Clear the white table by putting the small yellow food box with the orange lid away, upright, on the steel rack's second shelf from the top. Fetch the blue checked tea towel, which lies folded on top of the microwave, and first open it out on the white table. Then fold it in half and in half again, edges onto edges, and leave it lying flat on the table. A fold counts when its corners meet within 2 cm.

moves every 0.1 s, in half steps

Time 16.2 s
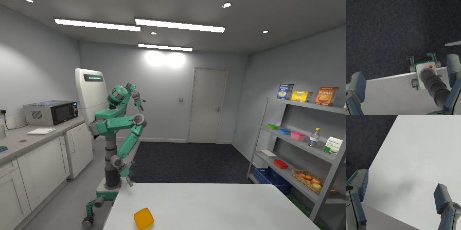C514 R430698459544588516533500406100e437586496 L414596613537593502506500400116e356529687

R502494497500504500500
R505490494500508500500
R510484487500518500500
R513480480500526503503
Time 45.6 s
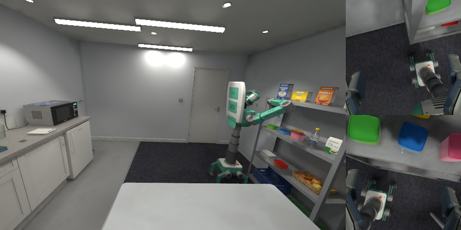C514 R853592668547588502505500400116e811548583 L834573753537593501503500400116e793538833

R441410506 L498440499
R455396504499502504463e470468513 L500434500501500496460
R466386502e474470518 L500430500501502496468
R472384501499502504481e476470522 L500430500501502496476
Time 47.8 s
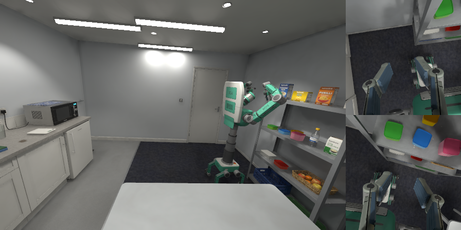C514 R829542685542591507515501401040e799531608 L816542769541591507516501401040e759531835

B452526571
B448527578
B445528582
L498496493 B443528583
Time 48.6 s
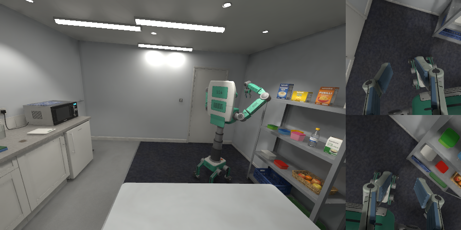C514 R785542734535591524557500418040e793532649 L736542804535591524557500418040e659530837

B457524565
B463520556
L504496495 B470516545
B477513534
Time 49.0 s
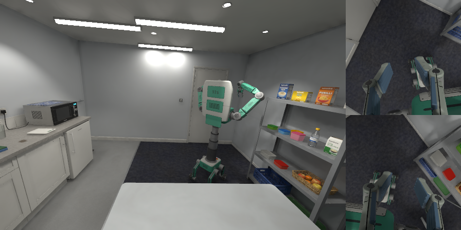C514 R764542745531590529569500428040e786532663 L705542807531590529569500428040e624530826

B485509522
B494504511
B498504508
B498510514
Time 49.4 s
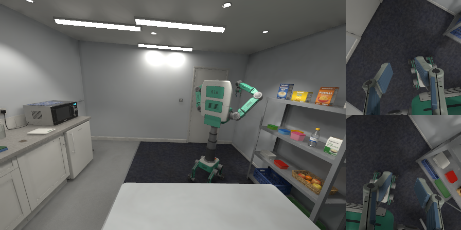C514 R759542748529590531573500431040e784532667 L697542806529591531573500431040e615530823

B495520526
B493529538
B490538549
B488545559
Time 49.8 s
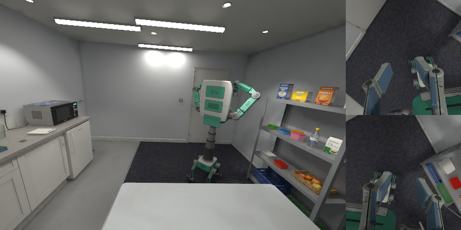C514 R749542760525591534579501439040e778531685 L681542812525591534579501439040e593531822

B485550567
B484552573
B482555579
B481557582
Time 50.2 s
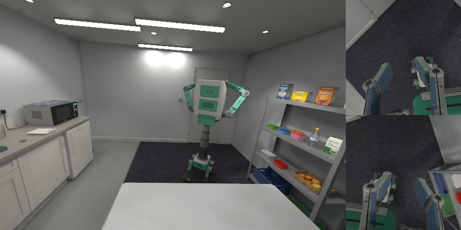C514 R715542785519591538590500456040e762531716 L638542823518591538590500456040e553531813

B480559583
B481559582
B482557581
B483555577
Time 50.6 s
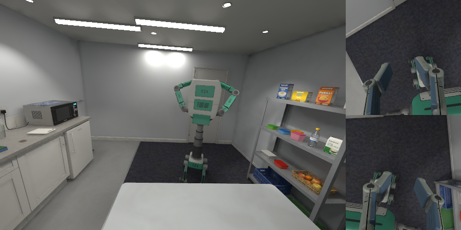C514 R677542802509591541598500479040e738532746 L593542820509591541598500479040e513530792

B484551570
B486546563
B489538554
B491531544
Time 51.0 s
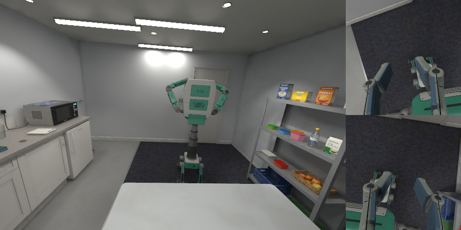C514 R641542809502591542600499497040e715532766 L556542812502591542600499497040e485530769

B493523533
B496515521
B499507510
B502505507
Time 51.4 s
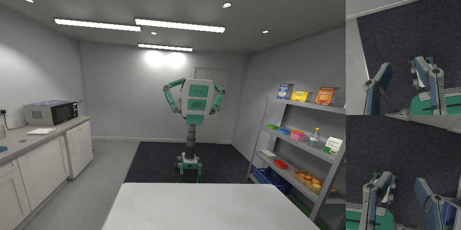C514 R630542810499591542600500504040e706533772 L545542807498591542600500504040e477530760

B507510515
B512519527
B517528539
B521536550
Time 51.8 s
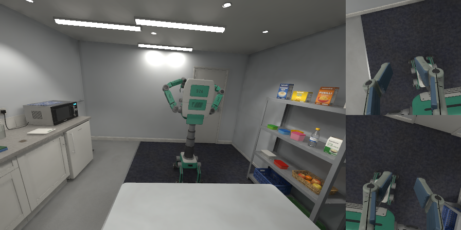C514 R622543817494590542599501511040e695532784 L538542808494591542599501511040e467530755

B524542560
B527547568
B529550575
B531553579
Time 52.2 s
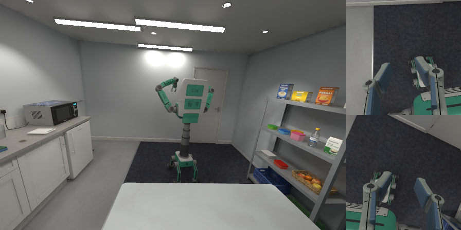C514 R581542830488591541596500529040e662531811 L500542805488591540596500529040e443531740

B531555582
B531556583
B531556583
B530554580
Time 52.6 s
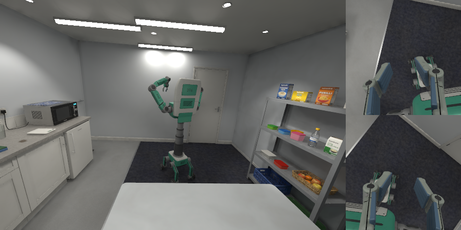C514 R536542837478591536586500551040e618532837 L462542793478591536586500551040e422531717

B529551575
B527547569
B524541560
B520534551
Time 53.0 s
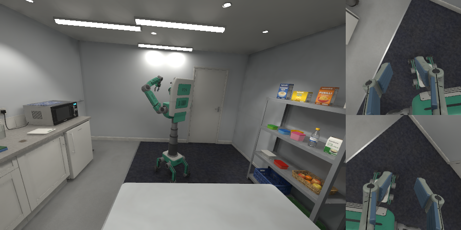C514 R494542832472591532574500567040e577532850 L431542775472591531574500567040e408530694

B516527541
B512519530
B507511517
B504504508
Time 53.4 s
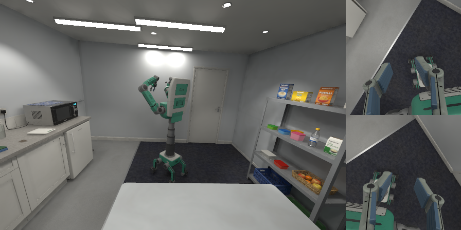C514 R476542827469591529568499573040e558532854 L418542764469591529568500573040e404530683

B506502509
B513503518
B522505531
B530508542
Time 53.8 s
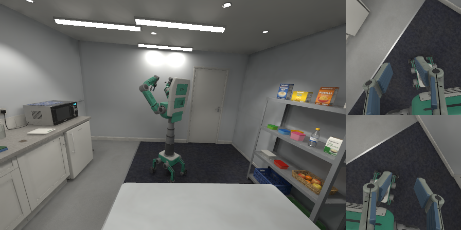C514 R471542830467590527564501577040e547532858 L416542764467590527564501577040e403530680

B538511553
B544513562
B549513569
B553514576
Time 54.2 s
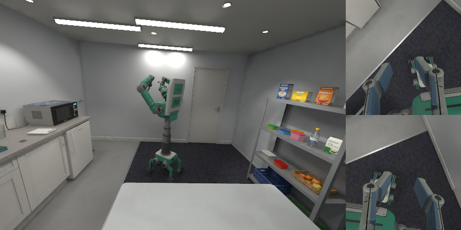C514 R439542829463591521550500586040e510532870 L396542755463591521550500587040e398531670

B556515580
B557516583
B558517583
B557517582
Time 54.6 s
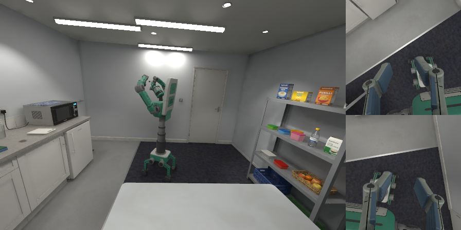C514 R398542822459591512529500596040e459532878 L374542740459591512529500596040e396531657

B555516579
B552515575
B548513570
B543511562
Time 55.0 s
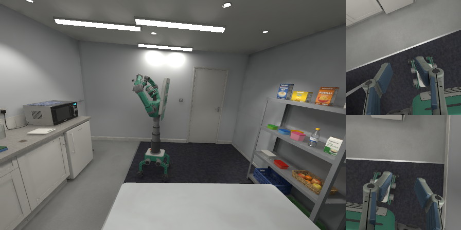C514 R363542805458591503508500600040e410532874 L357542720458591503507500600040e397531644

B536509552
B529507541
B520505530
B512503518
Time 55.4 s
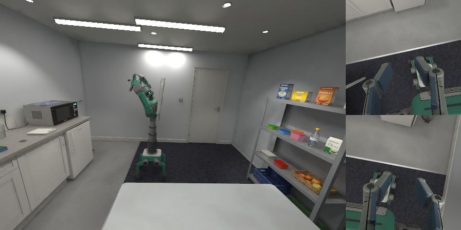C514 R345542792458591498495500600040e383532868 L349542708458591498495500600040e399530638

B505501507
B505500501
B510498499
B517496499
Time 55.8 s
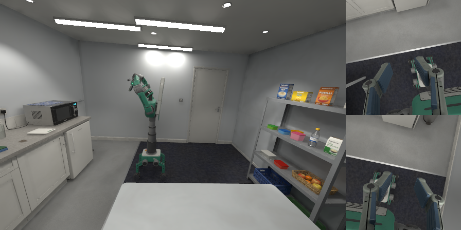C514 R344542791457590497494500600040e379532867 L349542706457590497494500600040e397530637

B523495500
B530494500
B537493500
B543491500
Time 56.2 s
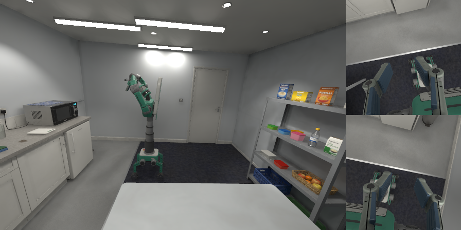C514 R331542793458591497494500600040e367532868 L336542708458591497494500600040e385530639

B548490500
B553489500
B558488500
B562487500
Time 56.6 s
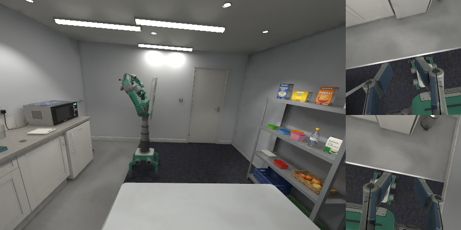C514 R309542796458591497494500600040e346532871 L315542711458591497494500600040e364530642

B566486500
B569486500
B572485500
B574485500
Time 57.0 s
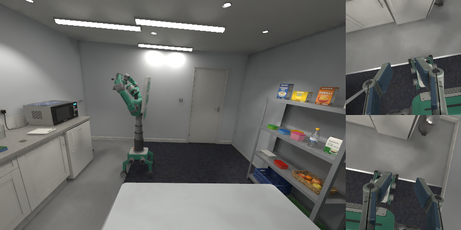C514 R281542800458591497494500600040e317532875 L286542715458591497494500600040e336530646

B576484500
B575484500
B576484500
B575485500
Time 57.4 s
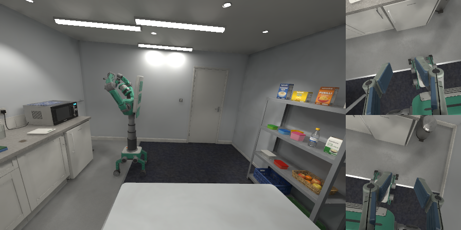C514 R249542804458591497494500600040e286532880 L254542720458591497494500600040e304530650

B575485500
B572485500
B571485500
B568486500
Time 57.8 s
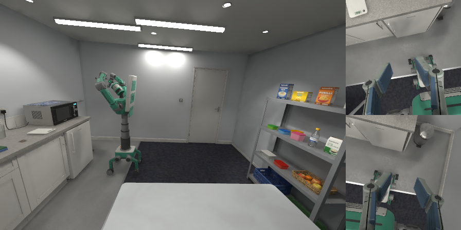C514 R218542809458591497494500600040e256532884 L224542724458591497494500600040e274530655

B565486500
B560487500
B557488500
B552490500
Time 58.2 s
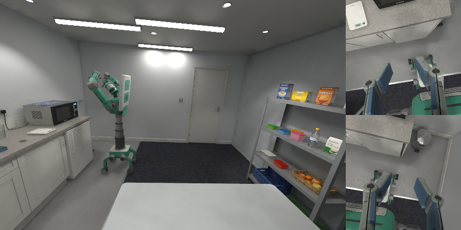C514 R193542813458591497494500600040e230532887 L198542728458591497494500600040e248530658

B547490500
B541491500
B535493500
B528495500
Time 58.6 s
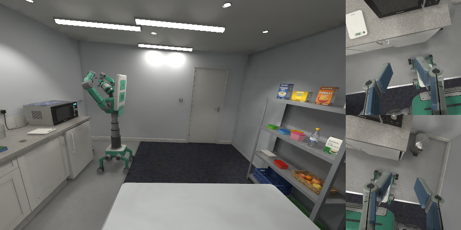C514 R175542815458591497494500600040e212532890 L180542730458591497494500600040e230530661

B522495500
B515496500
B509498500
hold
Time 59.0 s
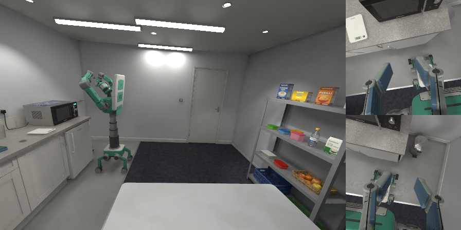C514 R168542816458591497494500600040e205532891 L173542731458591497494500600040e223530662

hold
hold
hold
hold
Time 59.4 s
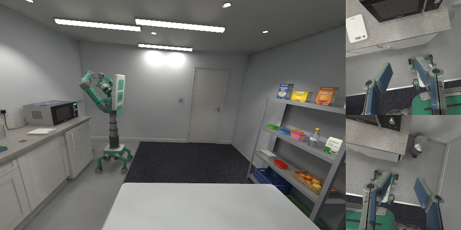C514 R168542816458591497494500600040e205532891 L174542731458591497494500600040e223530662

hold
hold
hold
hold
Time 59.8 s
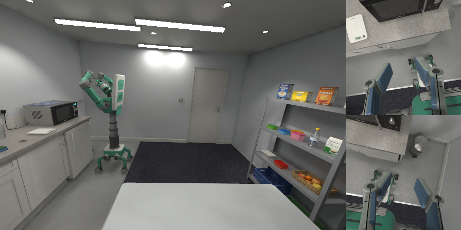C514 R168542816458591497494500600040e205532891 L173542731458591497494500600040e223530662

B507501500
B520502500
B536503500
B548503500
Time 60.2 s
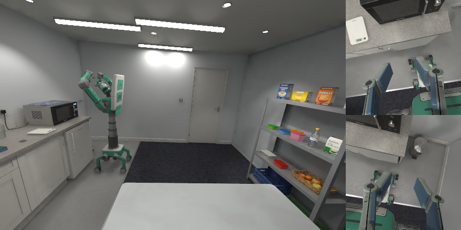C514 R163542815457590497494500600040e198532890 L168541730457590497494500600040e216530661

B557504500
B562505500
B562505500
B557504499
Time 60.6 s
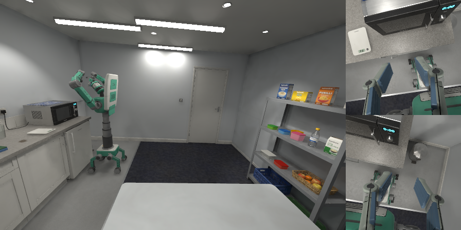C514 R136542811458591497494500600040e174532886 L142542726458591497494500600040e192530657

B547503499
B534503500
B518502500
hold
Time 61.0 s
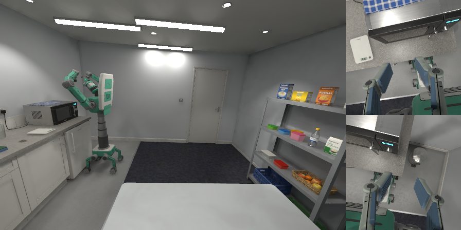C514 R120543809458591497494500600040e159532884 L126542724458591497494500600040e177530655

hold
hold
hold
hold
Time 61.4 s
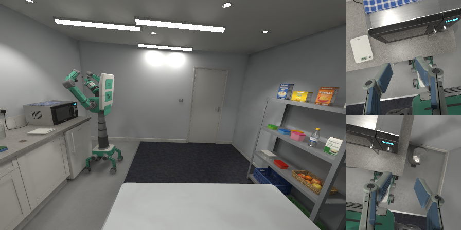C514 R123542809457590497494500600040e159532884 L128542724458590497494500600040e177530655

hold
hold
hold
hold
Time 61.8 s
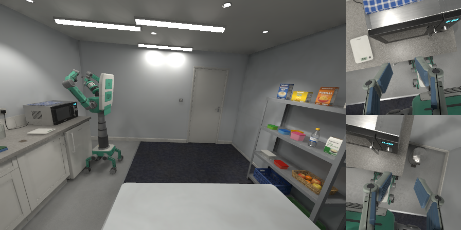C514 R122542809458591497494500600040e159532884 L128542724458591497494500600040e177530655

hold
R493504500 L490506503
R484512501500500497500 L478514509501500498500
R469522502501500496500 L457530518501500496500
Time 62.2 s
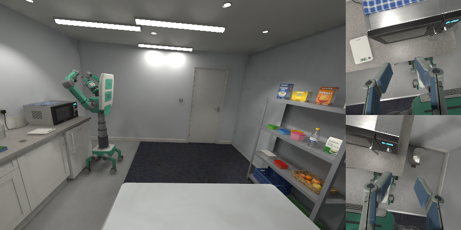C514 R121543809458591497494500600040e158532884 L125544725458591497494500600040e176531655

R455532504501500496500 L438542524499500494500
R444542506499500494500 L421554529500500493500e441512526
R439546505500498493500 L415560534500500493500e433516530
R438548504500498493500 L412562535502498494500e432518534
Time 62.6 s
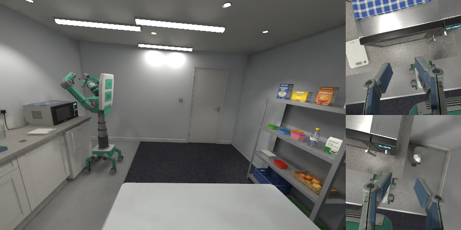C514 R110552810462593497494500600040e152536885 L110554731463593497494500600040e165532661

R438548504500500493500 L412562535502498494500e435520537
R438546504500500493500 L413560533502500494500e435522541
R438546504500500493500 L415560534501500496500e432526544
R438548504500498493500 L413562533501500496500
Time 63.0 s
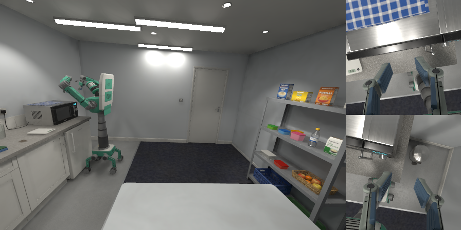C514 R096562811468595498493500600040e145541884 L091567738468595498493500600040e152537669

R438548504501498496500e459530492 L413562533502500494500
R439546502501500496500e458530489 L413560533502500494500
R439546502500500493500e460528487 L413558533499500494500
R443542503500500493500e463524485 L419554529501500496500
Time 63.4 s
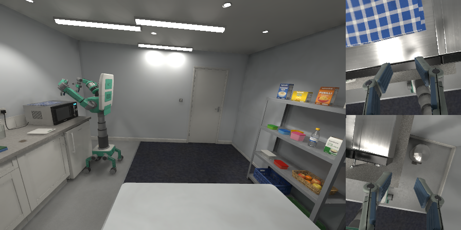C514 R082573812473596498493500600040e137546883 L073581745473596498493500600040e139544680

R450538503501500496500 L431548526501500496500
R466526499500500497500 L450534518
R480514497 L470520510501500498500
R495504496 L489506502
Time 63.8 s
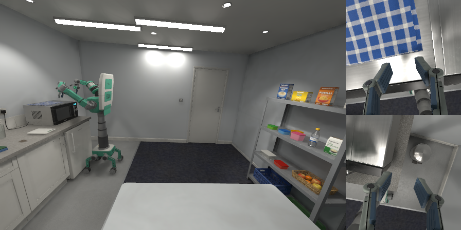C514 R073579812476597498493501600040e132550881 L061589750476597498493501600040e132550689

R502498497502500501500
hold
L504496498
hold
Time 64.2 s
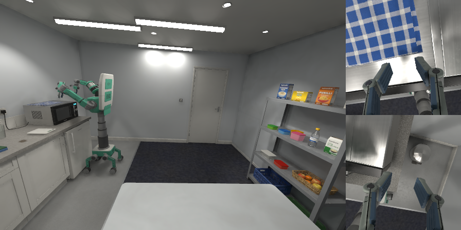C514 R073579812476597498493500600040e132549881 L060589750476597498493500600040e131550689

hold
R502498497
R504496495
hold
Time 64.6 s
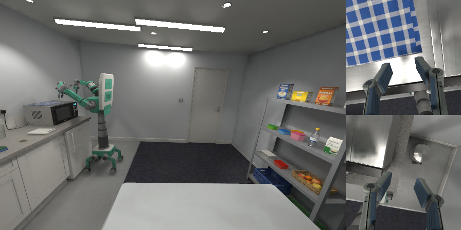C514 R073579812476597498493500600040e132549880 L060589750476597498493500600040e131550689

R502496497
hold
hold
L498508496
L492522494
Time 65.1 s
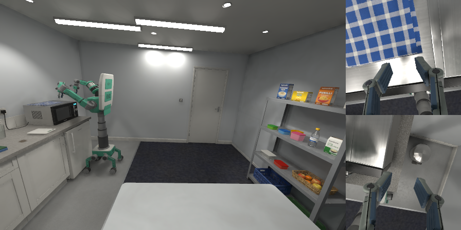C514 R073579812476597498493500600040e132549880 L060591750476597498493500600040e131551689

L483544493
L478558493499498502500e477534498
L482560494
L489550494
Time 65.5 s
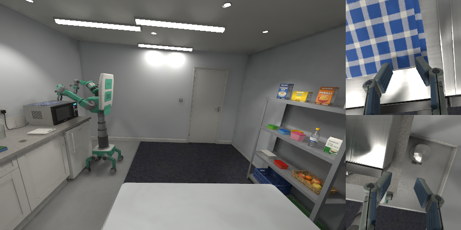C514 R073579812476597498493500600040e132549880 L055602749476597497492501600040e128555689

L496534495502500501500
L502518497
L504506498
L504500498
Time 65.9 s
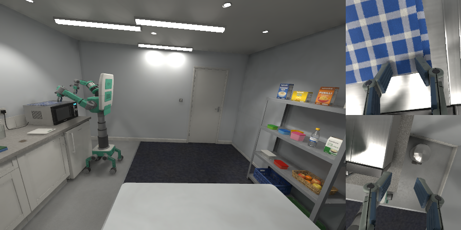C514 R073579812476597498493500600040e132549880 L055606749475597498492500600040e127557688

hold
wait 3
L504496495
hold
hold
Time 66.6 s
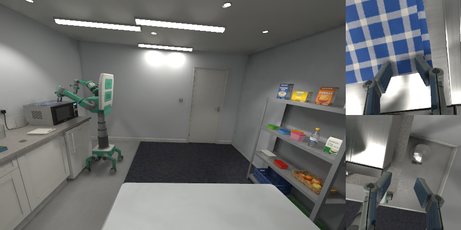C514 R073579812476597498493500600040e132549880 L055606748475597498492500600040e127557687

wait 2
L502500497
L502502497
L502502497
L501502498500500500490
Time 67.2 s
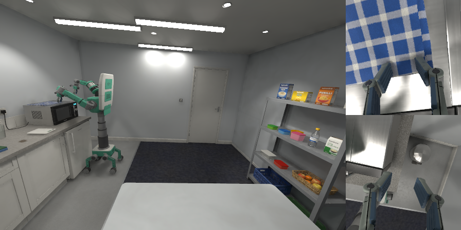C514 R073579812476597498493500600040e132549880 L055607748476597498492500600040e127557687

hold
hold
L502500497
L502502497
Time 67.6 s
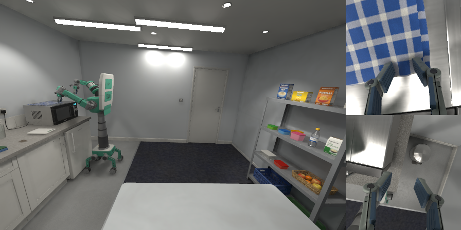C514 R073579812476597498493500600040e132549880 L055607748476597498492500600030e126557687

L502502497
hold
hold
L502502497500500500490
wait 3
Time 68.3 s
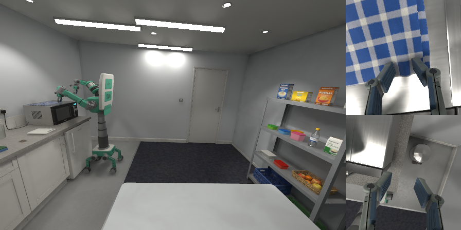C514 R073579812476597498493500600040e132549880 L055607748475597498492500600026e127557687

L501504498
hold
L502502497500500500490
L502502497500500500490
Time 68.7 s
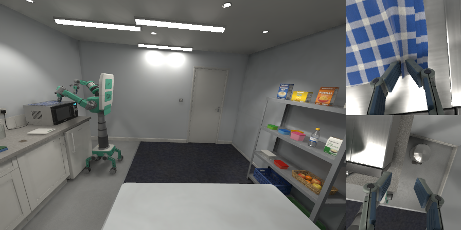C514 R073579812476597498493500600040e132549880 L055607748476597499492499600011e126557687

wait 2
L502502497499500502494
L502502497499500502494
L502502497498500499494
hold
